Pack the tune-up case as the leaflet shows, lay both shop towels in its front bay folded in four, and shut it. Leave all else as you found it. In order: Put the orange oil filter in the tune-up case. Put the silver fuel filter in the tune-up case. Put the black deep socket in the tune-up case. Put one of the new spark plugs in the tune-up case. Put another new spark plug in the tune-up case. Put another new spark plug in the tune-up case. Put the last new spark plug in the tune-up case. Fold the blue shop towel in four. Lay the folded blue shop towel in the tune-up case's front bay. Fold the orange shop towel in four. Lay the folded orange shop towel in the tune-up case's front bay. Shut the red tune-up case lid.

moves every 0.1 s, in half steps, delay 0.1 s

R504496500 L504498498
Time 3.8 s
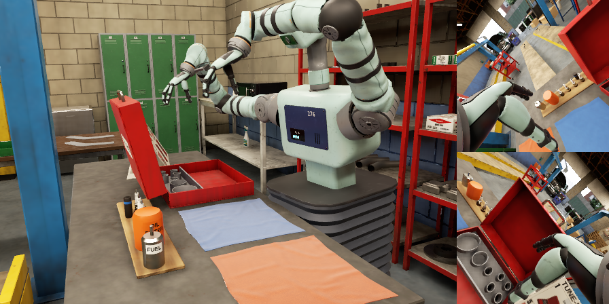C513 R446531599496600497417495444081t513490603i518589604m503590605e495538657 L498514499496600501585503552081t513510603i518411604m503410605e561476455

E490500
E464501
E432503
E406504
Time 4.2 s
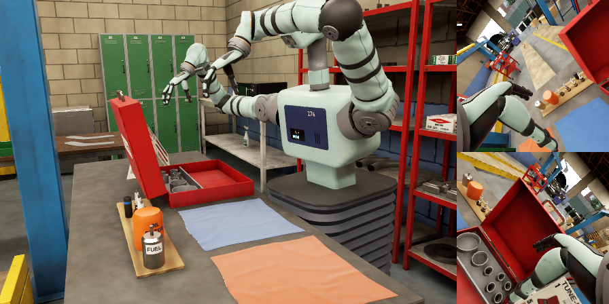C513 R446531599496600497417495444081t513490603i518589604m503590605e495538657 L498515499496600501585503552081t513510603i518411604m503410605e561476455

E398504
E411503
E442502
hold
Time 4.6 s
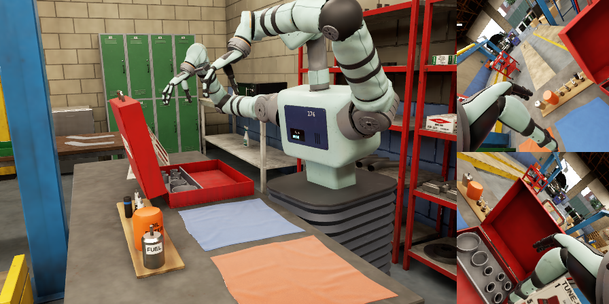C513 R446531599496600497417495444081t513490603i518589604m503590605e495538657 L498515499496600501585503552081t513510603i518411604m503410605e561476455

hold
hold
hold
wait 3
E513503
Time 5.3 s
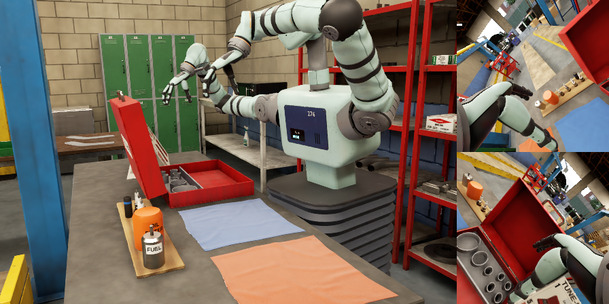C513 R446531599496600497417495444081t513490603i518589604m503590605e495538657 L498515499496600501585503552081t513510603i518411604m503410605e561476455

E537509
E569517
E601525
E626531
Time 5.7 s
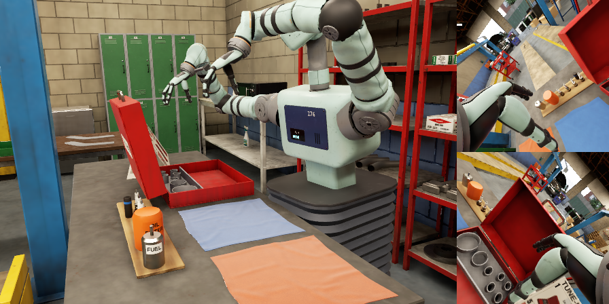C513 R446531599496600497417495444081t513490603i518589604m503590605e495538657 L498515499496600501585503552081t513510603i518411604m503410605e561476455

E642535
E648536
E643535
E628531
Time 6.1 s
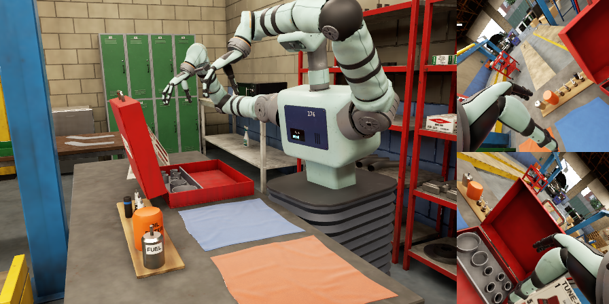C513 R446531599496600497417495444081t513490603i518589604m503590605e495538657 L498515499496600501585503552081t513510603i518411604m503410605e561476455

E602525
L503496499 E569517
hold
hold
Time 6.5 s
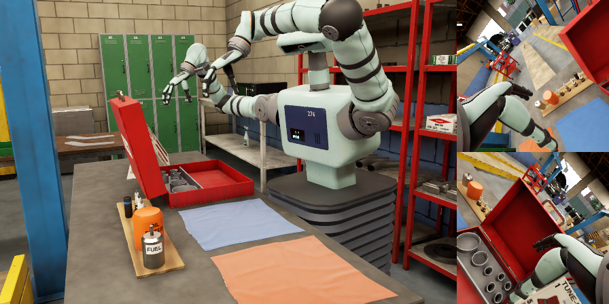C513 R446531599496600497417495444081t513490603i518589604m503590605e495538657 L498514499496600501585503552081t513510603i518411604m503410605e561476455

hold
hold
hold
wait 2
B500497497
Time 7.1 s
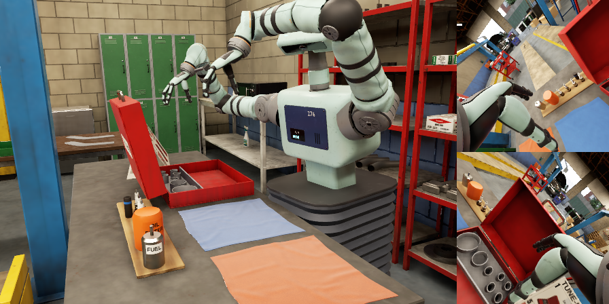C513 R446531599496600497417495444081t513490603i518589604m503590605e495538657 L498514499496600501585503552081t513510603i518411604m503410605e561476455

B499488486
B498475471
R497502511 B497462457
B496451446
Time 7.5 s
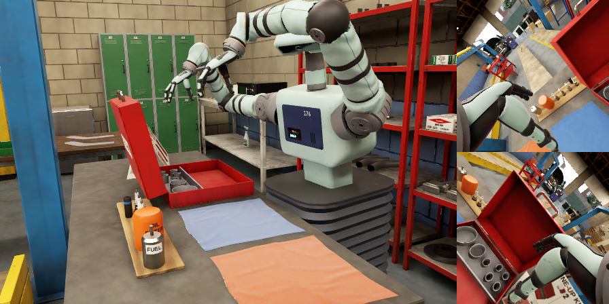C513 R447530613495600498414495449081t513490603i518589604m503590605e497538666 L492514509496600502588503547081t513510603i518411604m503410605e554476462

B494445439
B494443436
B494445438
B495451444
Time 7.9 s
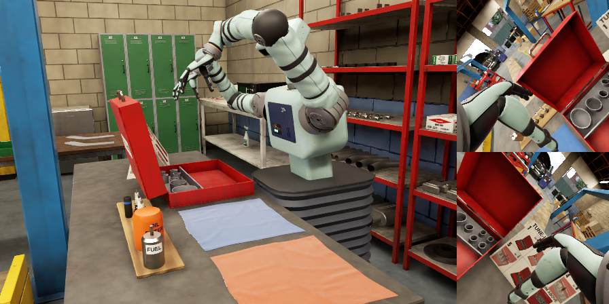C513 R449532663496600498406495467081t513490603i518589604m503590605e510538701 L475514552497600501596503529081t513510603i518411604m503410605e528476490

B496461455
B498472468
B499486484
hold
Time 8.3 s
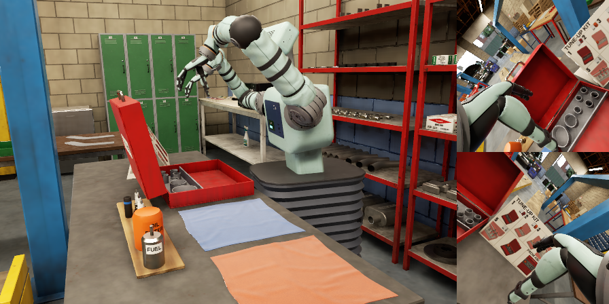C513 R458531692495600498403495478081t513490603i518589604m503590605e524537726 L470514580497600502598503517081t513510603i518411604m503410605e513476513

hold
hold
hold
hold
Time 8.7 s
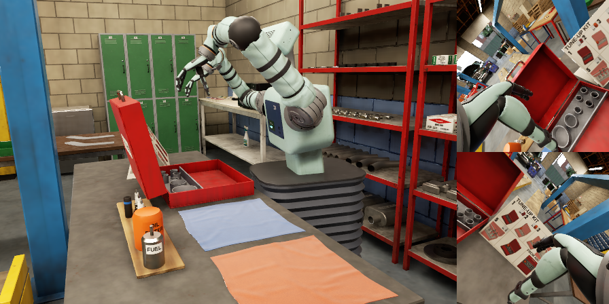C513 R458531690495600499402495478081t513490603i518589604m503590605e525537727 L470514577497600503599503517081t513510603i518411604m503410605e512476515

hold
hold
hold
hold
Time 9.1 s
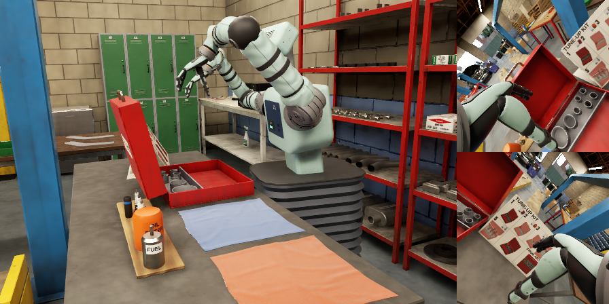C513 R458531692495600499402495478081t513490603i518589604m503590605e525538727 L469514579497600502599503517081t513510603i518411604m503410605e512476516

hold
E498490
E493470
E489453
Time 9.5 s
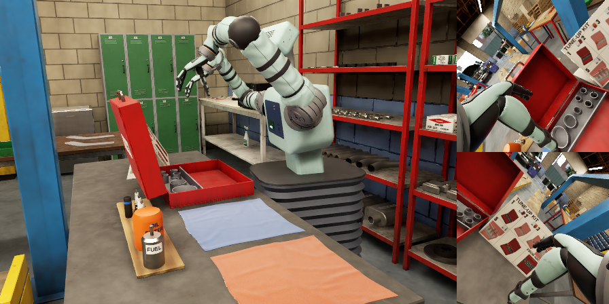C513 R458531692495600499402495478081t513490603i518589604m503590605e525538727 L470514579497600502599503517081t513510603i518411604m503410605e512476516

E488453
hold
hold
hold
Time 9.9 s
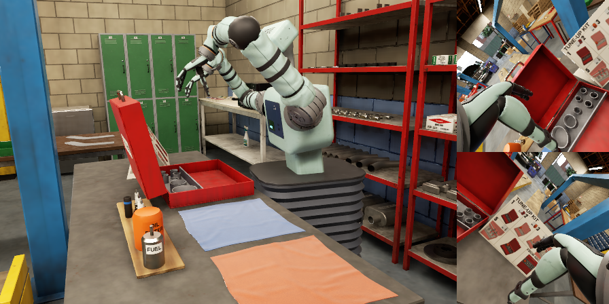C513 R458531691495600499402495478081t513490603i518589604m503590605e525538727 L470514579497600502599503517081t513510603i518411604m503410605e512476515

hold
hold
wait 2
L507500488
L511504479500498500500
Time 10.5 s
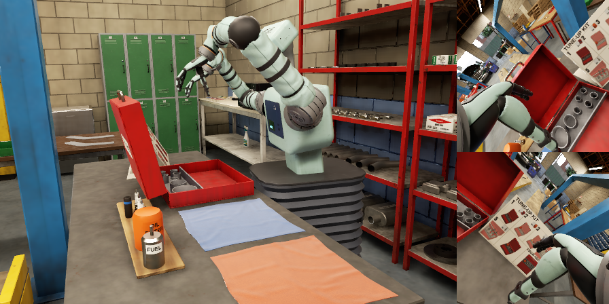C513 R458531692495600499402495478081t513490603i518589604m503590605e525538727 L470514579497600502599503517081t513510603i518411604m503410605e512476515

L515508465500496500500
L520512452500496500500
L523518438500494500500
L524522426500492500500
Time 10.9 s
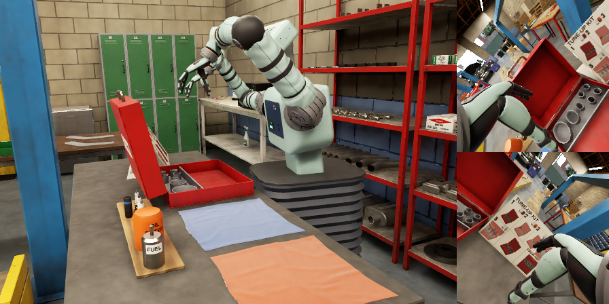C513 R458531692495600499402495478081t513490603i518589604m503590605e525538727 L472517572496600502598503519081t513510603i518411604m503410605e515477509

L523524419500492500500
L520526415498492499500
L518528414499492497500
L515528415501492498500
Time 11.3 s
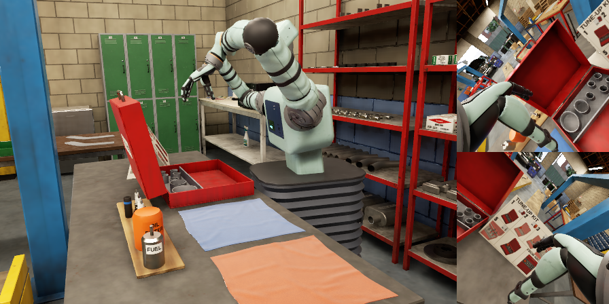C513 R458531691495600499402495478081t513490603i518589604m503590605e525538727 L477523554496600502597504525081t513510603i518411604m503410605e522481494

L512528414500492500500
L509528411498492499500
L506530412498492499500
L504532413498492499500
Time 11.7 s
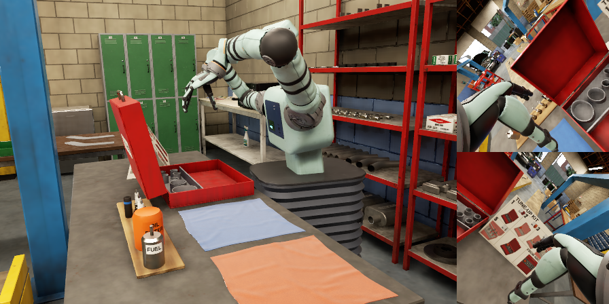C513 R458531692495600499402495478081t513490603i518589604m503590605e525538727 L479530535496600502595503530081t513510603i518411604m503410605e533489480

L503534415498492499500
L500536416500492500500
L493534417500492500500
L487532417498492499500
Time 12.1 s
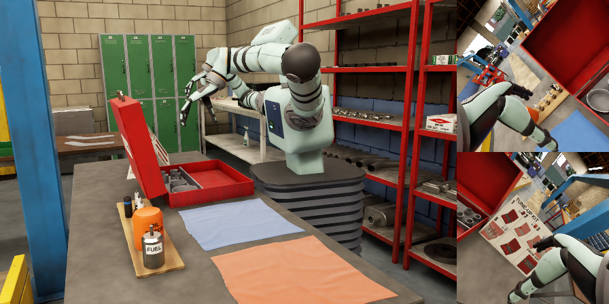C513 R458531691495600499402495478081t513490603i518589604m503590605e525538727 L479538517496600502593503536081t513510603i518411604m503410605e544499470

L480530418497494501500
L473530419499494502500
L467530422500494500500
L463528422500494500500
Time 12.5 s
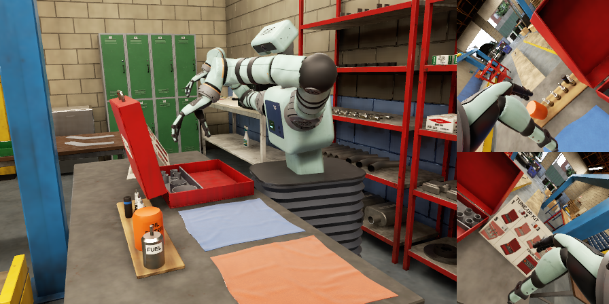C513 R458531691495600499402495478081t513490603i518589604m503590605e525538727 L474546498496600502591503541081t513510603i518411604m503410605e552505466

L460530425499494502500
L458534429499494502500
L457536432499494502500
L456538434499494502500
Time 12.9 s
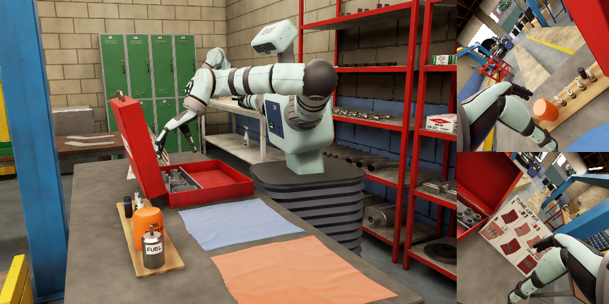C513 R458531691495600499402495478081t513490603i518589604m503590605e525538727 L465553482497600502589502545081t513510603i518411604m503410605e551509465

L459540442499494502500
L462542452498494504500
L468546463498496504500
L474548470499496502500
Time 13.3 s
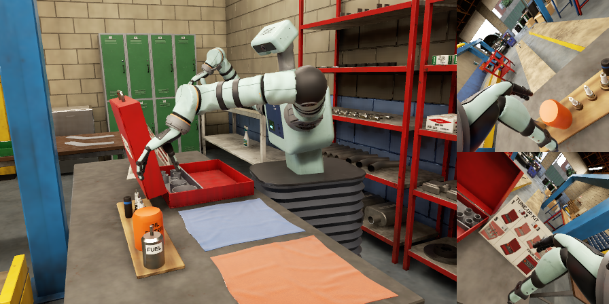C513 R458531691495600499402495478081t513490603i518589604m503590605e525538727 L456563468497600501587502549081t513510603i518411604m503410605e545512465

L477544477499496502500
L478540485499496502500
L485532489
L490522494
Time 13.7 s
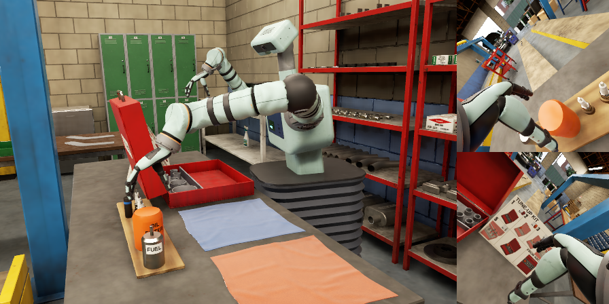C513 R458531691495600499402495478081t513490603i518589604m503590605e525538727 L451574463496600501586503551081t513510603i518411604m503410605e539516465

L496508498
hold
hold
hold
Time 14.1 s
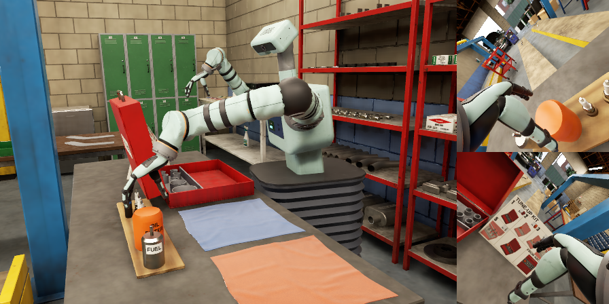C513 R458531691495600499402495478081t513490603i518589604m503590605e525538727 L449577462496600501586503551081t513510603i518411604m503410605e537518465

hold
hold
L502496501
L502494501
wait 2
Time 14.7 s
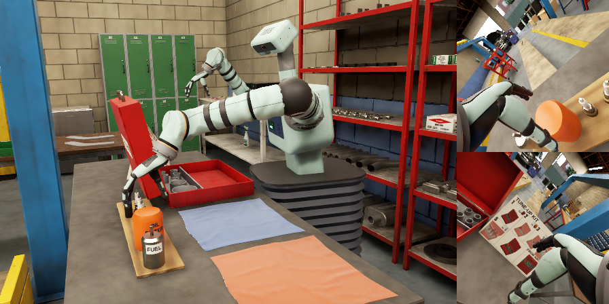C513 R458531691495600499402495478081t513490603i518589604m503590605e525538727 L449577462496600501586503551081t513510603i518411604m503410605e537518466

hold
L502506501
L503516503
L503522503500498500500
